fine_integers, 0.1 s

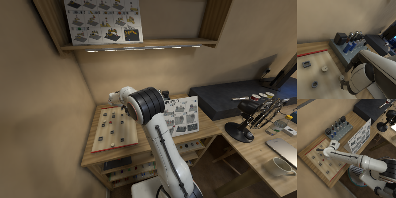R 689 104 881, 6 3 -100, 43 -90 0, 19, tips 21 38 177, 22 95 178, 9 62 105, -14 57 93, -30 56 85. Base. Camera 25 134 1545, 77 -21 -61, -27 -96 0
68907,10408,88072,-30479,-6831,-994,1891,2105,3826,17664,2159,9515,17806,918,6178,10546,-1384,5698,9348,-3042,5559,8494,0,0,0

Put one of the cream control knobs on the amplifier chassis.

68850,10323,87566,-30453,-6965,-973,1834,2147,3751,17657,2203,9465,17788,909,6202,10564,-1385,5702,9364,-3021,5559,8497,-11,-2,3
